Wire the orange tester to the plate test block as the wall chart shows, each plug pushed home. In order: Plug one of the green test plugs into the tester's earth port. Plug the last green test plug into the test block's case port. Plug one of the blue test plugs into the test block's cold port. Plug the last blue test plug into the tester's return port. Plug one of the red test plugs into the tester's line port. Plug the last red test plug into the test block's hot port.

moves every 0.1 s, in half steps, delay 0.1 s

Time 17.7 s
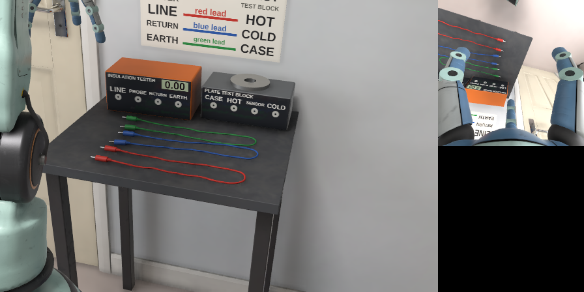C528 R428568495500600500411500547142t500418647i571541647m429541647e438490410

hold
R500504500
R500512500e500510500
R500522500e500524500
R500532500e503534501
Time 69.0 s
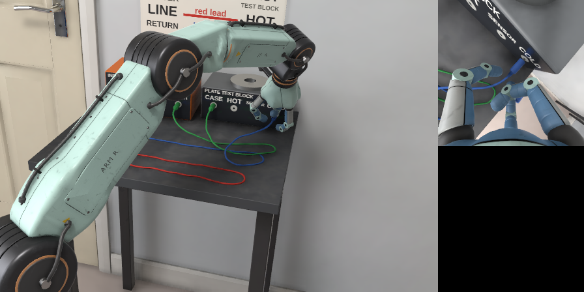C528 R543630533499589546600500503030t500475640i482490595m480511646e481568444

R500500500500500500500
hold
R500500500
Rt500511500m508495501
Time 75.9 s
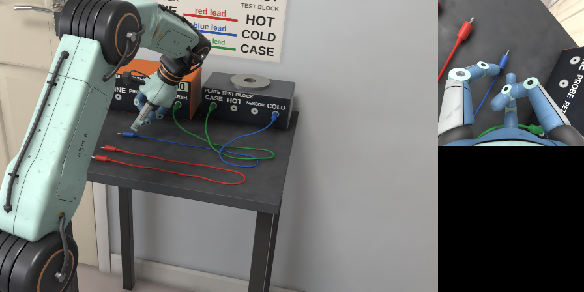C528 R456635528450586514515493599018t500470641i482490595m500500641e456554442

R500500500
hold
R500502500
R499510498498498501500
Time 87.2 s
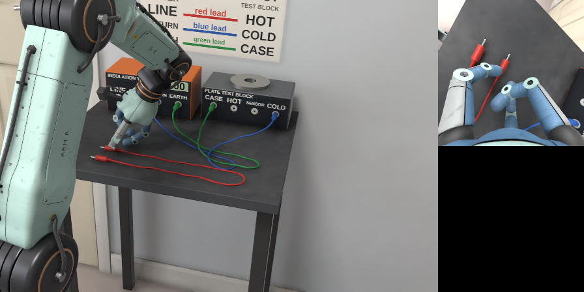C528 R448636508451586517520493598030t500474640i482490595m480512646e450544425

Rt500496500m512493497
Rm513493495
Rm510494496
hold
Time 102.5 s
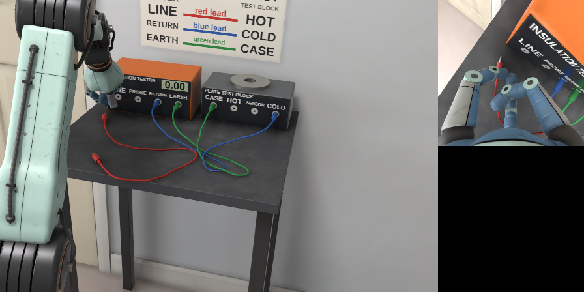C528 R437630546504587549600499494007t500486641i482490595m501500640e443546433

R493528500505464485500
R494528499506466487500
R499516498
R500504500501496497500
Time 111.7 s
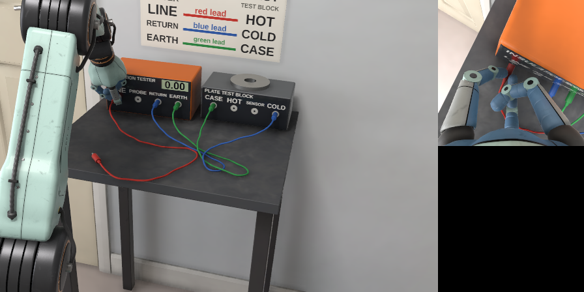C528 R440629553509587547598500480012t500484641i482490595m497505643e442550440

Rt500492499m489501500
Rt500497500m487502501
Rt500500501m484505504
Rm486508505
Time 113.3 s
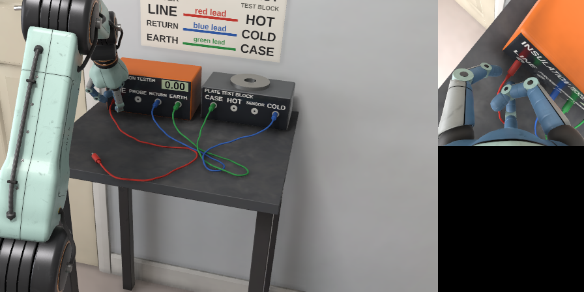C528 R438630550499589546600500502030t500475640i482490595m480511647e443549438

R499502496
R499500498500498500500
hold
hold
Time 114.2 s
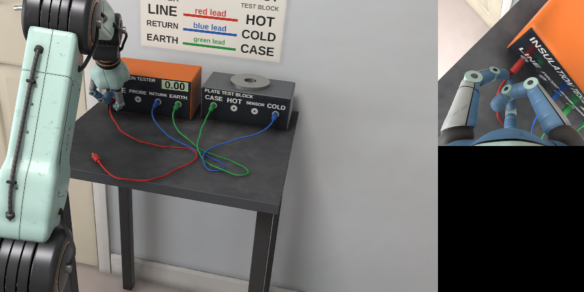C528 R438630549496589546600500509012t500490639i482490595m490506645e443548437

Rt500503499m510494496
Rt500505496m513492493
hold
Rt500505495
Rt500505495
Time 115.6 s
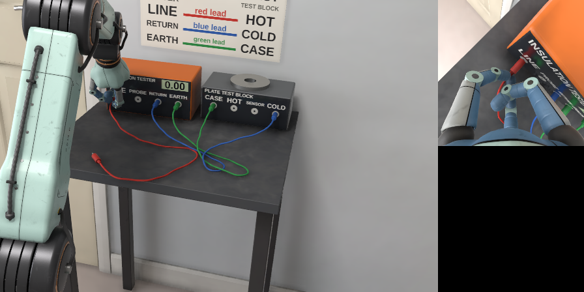C528 R438630550496589545600500509009t500491639i482490595m494504645e443549438

R503500515t500509495
R503502515t500511493
hold
hold
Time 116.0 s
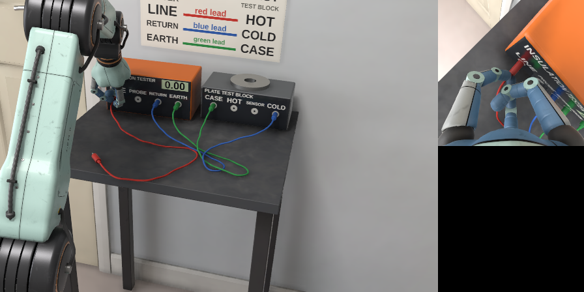C528 R438630551496589545600500509010t500491639i482490595m493505646e443550439

R502500503
R501500497
R499500491
R500500488
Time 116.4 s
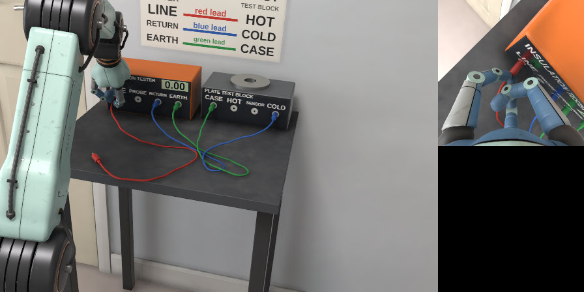C528 R438630550496589545600500509009t500493639i482490595m494507646e443549439

R500500488
R498500489
hold
Rt500497503
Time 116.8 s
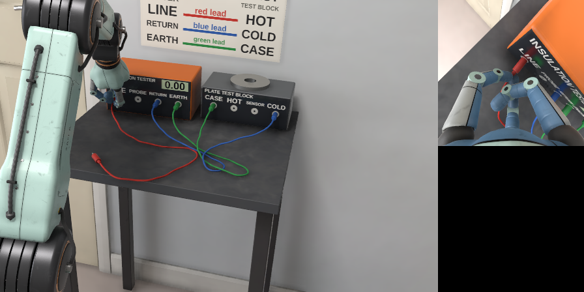C528 R438630549496589546600500509007t500494638i482490595m497509645e443548437

Rt500496502
Rt500495501
Rt500498498
Rt500489500m498496499
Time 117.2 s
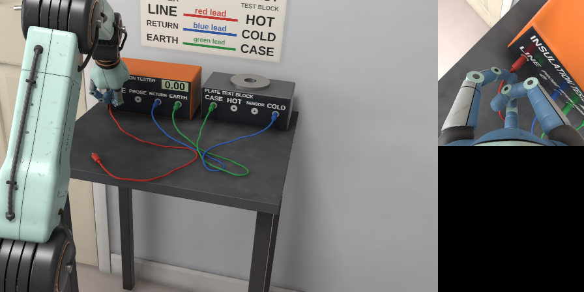C528 R438630548496589546600500509007t500489640i482490595m501502642e443548437

Rt500487501m495495499
Rt500485502m494494499
Rt500488501m494495499
Rm498498500
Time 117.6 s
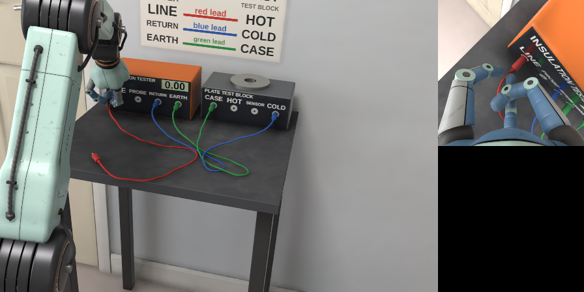C528 R438630548496589546600500509015t500475641i482490595m499500641e443548437

R499500498m500500501
Rm501500501
hold
hold
Rm500499500
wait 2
R501490490
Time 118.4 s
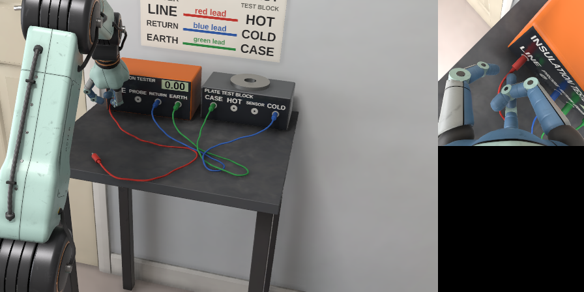C528 R438629548496589546600500509019t500470641i482490595m499501641e443548436

R502478474
R505474449502494499500
R507478423501486497500
R509486401502476496500
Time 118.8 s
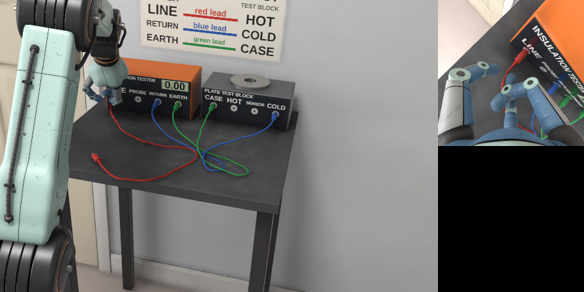C528 R438626542495589546599500511019t500470641i482490595m499501641e444545430

R511494385504468495500
R512504380506462494500
R513514381506460494500
R516526382507462496500
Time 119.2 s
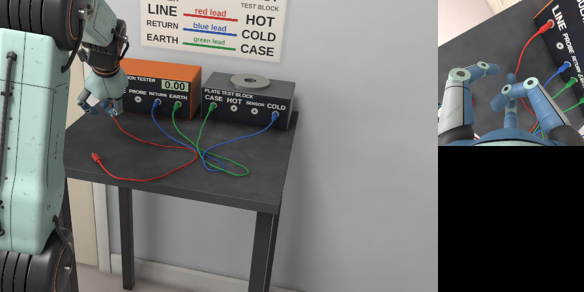C528 R440624518488587548594495532019t500470641i482490595m499501641e444538408

R516538389505468497500
R512544420502480499500
R510546453499490498500
R506530480
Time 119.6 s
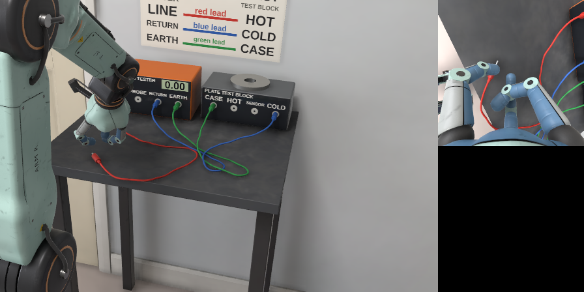C528 R443632496479585548585491553019t500470641i482490595m499501641e439537391

hold
hold
hold
R496504498
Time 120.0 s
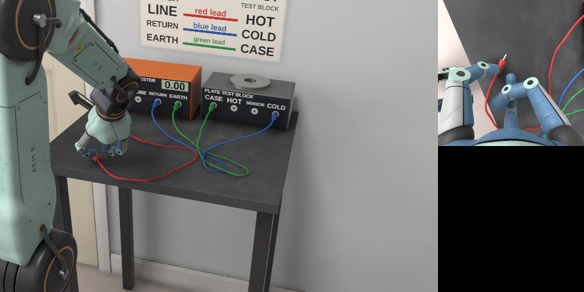C528 R444635493479586547584491554019t500470641i482490595m499501641e439536391

R494510494
R494512494
R496514498501498502500
R499516498
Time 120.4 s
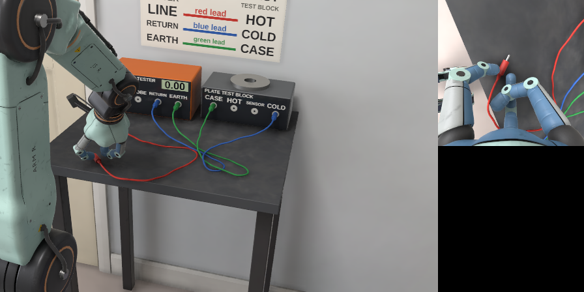C528 R443637492479586547584491554019t500470641i482490595m499501641e439536391

R501516497500500500500
R500514500
R501510502
Rt500502497
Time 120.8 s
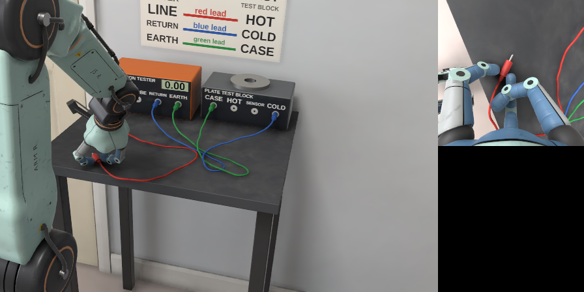C528 R443640492478585547583491554019t500470640i482490595m499501641e439537393

Rt500501497
Rt500500497
R500502500t500500497
Rt500501497m499501501
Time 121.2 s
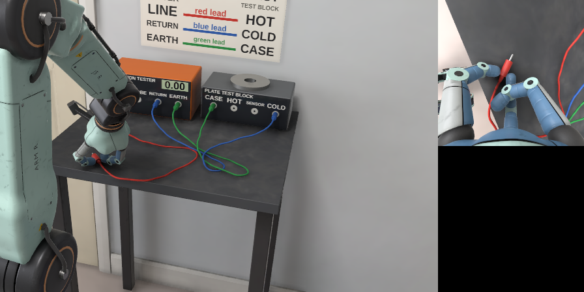C528 R443641492478585547583491554017t500471637i482490595m500500641e439537394

Rt500505500m498501502
Rt500513503m497501502
Rt500512504m496501503
Rt500512503m495501503
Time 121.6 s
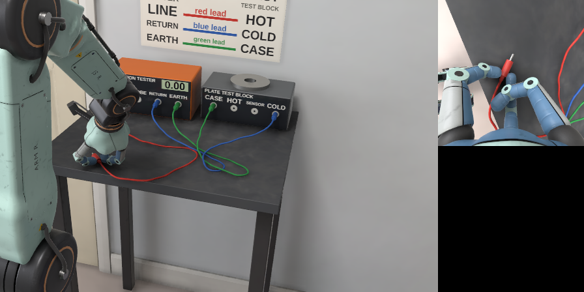C528 R443641492478585547583491554014t500476636i482490595m500500641e439537394

Rt500514501m495498502
Rt500517498m495494501
Rt500520493m495488498
Rt500522488m499484496
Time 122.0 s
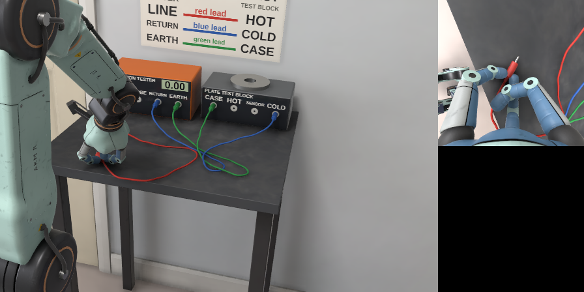C528 R443640492478585547583491554013t500486641i482490595m499508644e439537393

Rt500518490m503482492
Rt500513492m508480489
hold
hold
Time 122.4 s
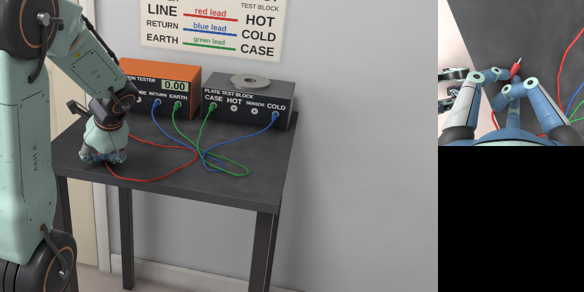C528 R443640492478585548583491554012t500490640i482490595m498511644e439537393

hold
R505492504
R514476507500502500500
R534462516500508500500
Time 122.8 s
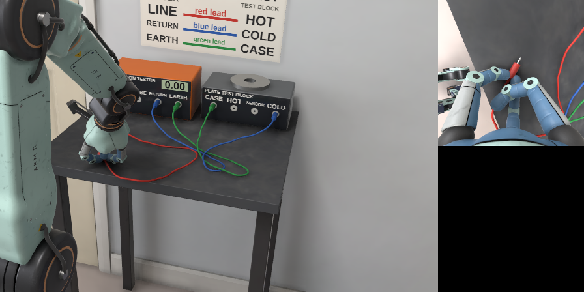C528 R443640492478585547583491554012t500490640i482490595m499511643e439537393

R557456525498514501500
R581460535497522502500
R595468543497528502500
R602474546498534501500
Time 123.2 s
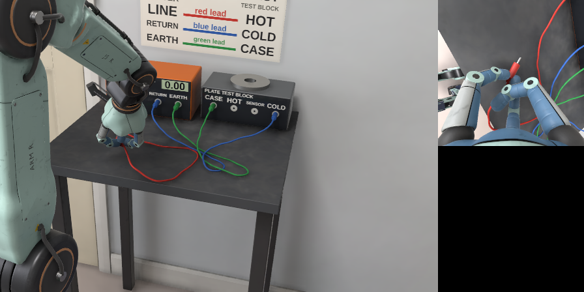C528 R455631497482586548589493546012t500490640i482490595m499511643e438536396

R600480547499536503500
R600486547498536504500
R601492548498538504500
R599496552499538503500
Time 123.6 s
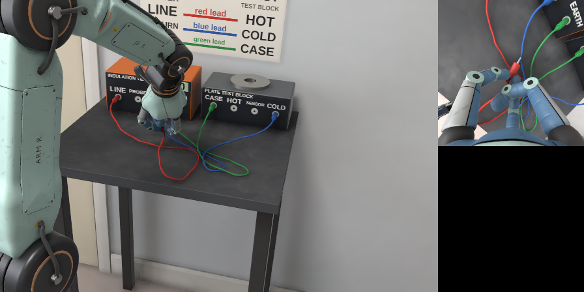C528 R478626508492586550598496521012t500490640i482490595m499511643e442538408

R599498557499536503500
R598504562501532502500
R594510567500528500500
R583514568500520500500
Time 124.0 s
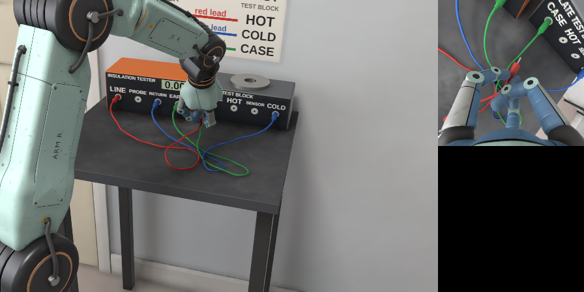C528 R500626520503587549600500496012t500490640i482490595m499511643e451543422

R563516564502512499500
R541514555502506499500
R519508543
R506504527
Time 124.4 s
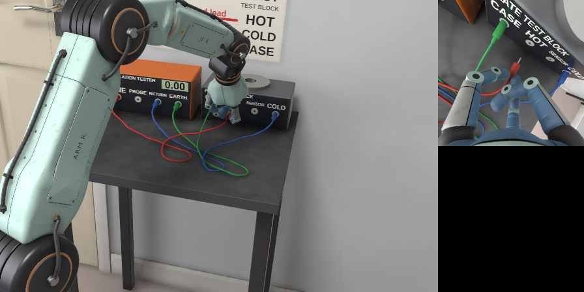C528 R514629533507587548599500485012t500490640i482490595m499511643e461551435

R502502513
R500500507
hold
R500500500
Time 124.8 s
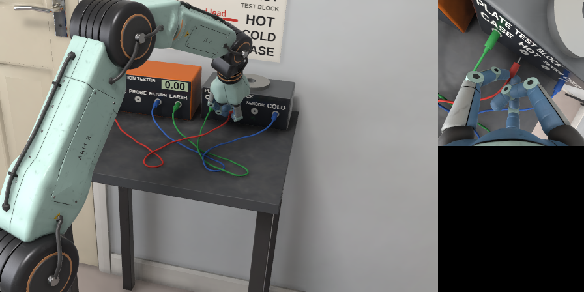C528 R515630537507587549599500485012t500490640i482490595m499511643e462553438

hold
hold
R501500504500502500500
R501500509
R502500511500502500500
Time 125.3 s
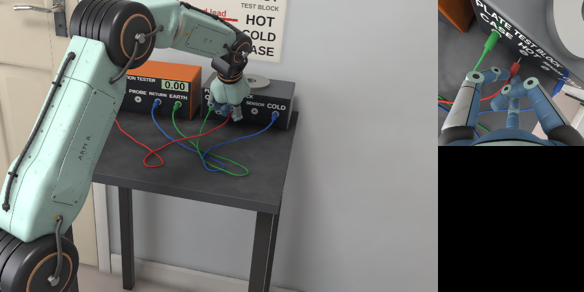C528 R515630538508587549599500484012t500490640i482490595m499511643e462553438

R503500508
R503500508
R503498508
R501500504
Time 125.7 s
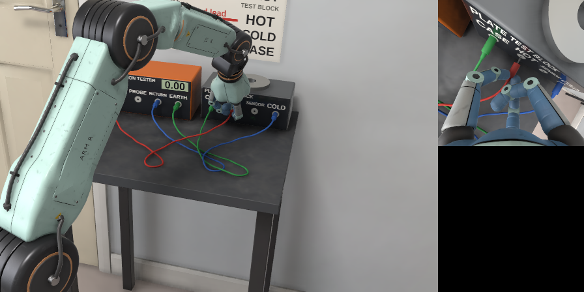C528 R516630540508587549599500483012t500490640i482490595m499511643e463554439

hold
hold
hold
R501500504
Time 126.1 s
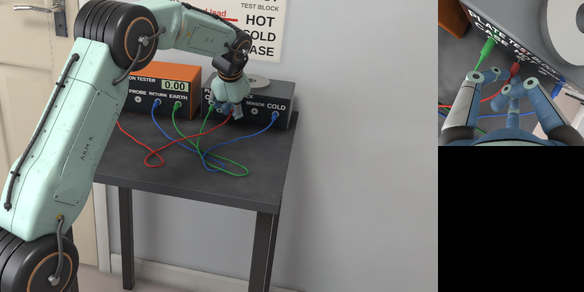C528 R516630540508587549599500483012t500490640i482490595m499511643e463555440

R501500509
R502500511
R502500513
R502500513
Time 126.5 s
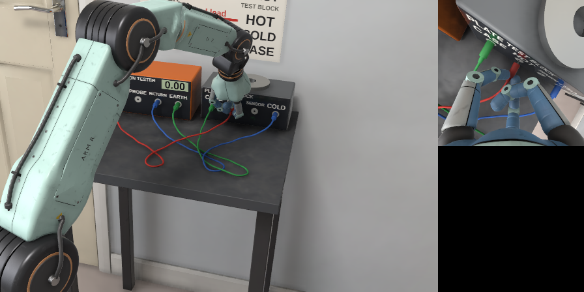C528 R516629542508587549599500483012t500490640i482490595m499511643e464555441

R502500511
R501500509
hold
hold
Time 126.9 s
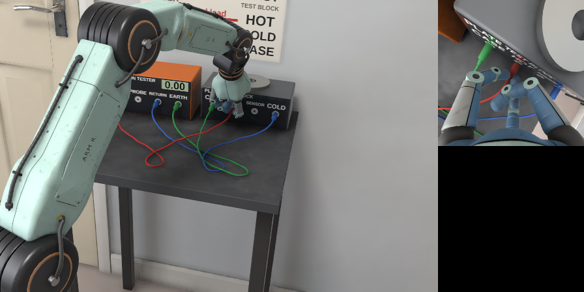C528 R516629542508587548599500483012t500490640i482490595m498511644e464556442

R502500511
R503500515
R503502515
R502502513
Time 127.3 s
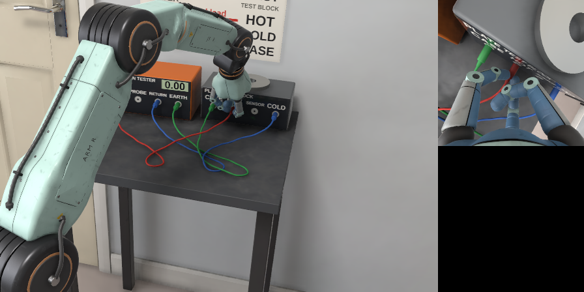C528 R517629543508587548599500483012t500490640i482490595m497510644e464557442

hold
hold
R501502504
R499502503
R499502498
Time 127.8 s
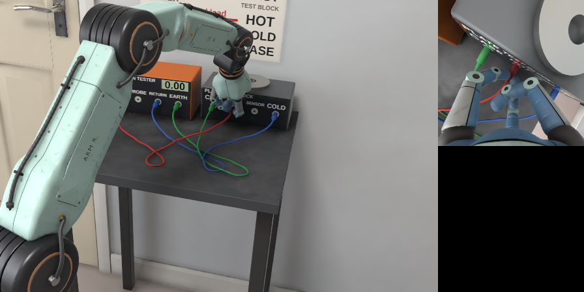C528 R517629544508587548599500483012t500490640i482490595m497510644e465557442

hold
R499502498
hold
hold
Rt500490500m493504499
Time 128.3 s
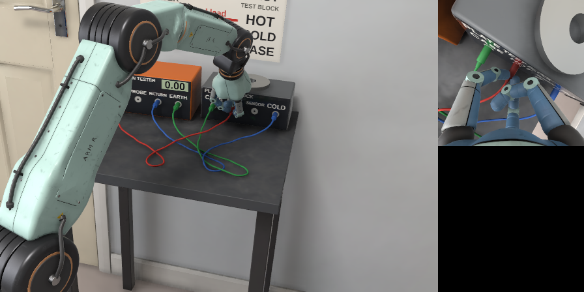C528 R517629543508587549599500483012t500490640i482490595m497510644e464557442

Rt500488500m490501499
Rt500488500m487497500
Rt500488499m485494499
Rt500492500m487501502
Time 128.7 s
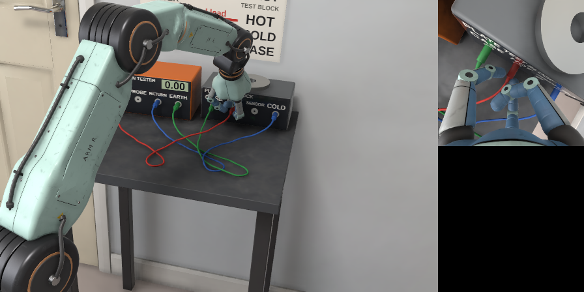C528 R517630543508587549599500483021t500479640i482490595m489510643e464557442

Rt500496500m492505503
Rt500501501m497507504
Rm501503502
Rt500502500m502500501
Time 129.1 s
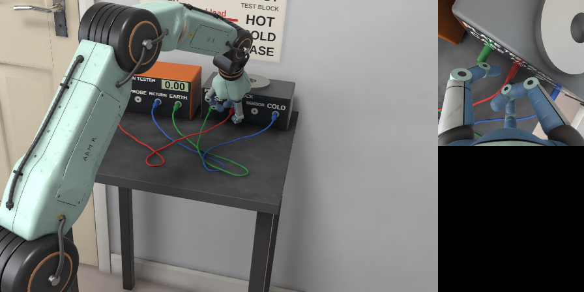C528 R517630543508587549599500483033t500473640i482490595m478512646e464556442

Rm502498500
hold
Rm501499500
R500498500
R499486496
R501470490
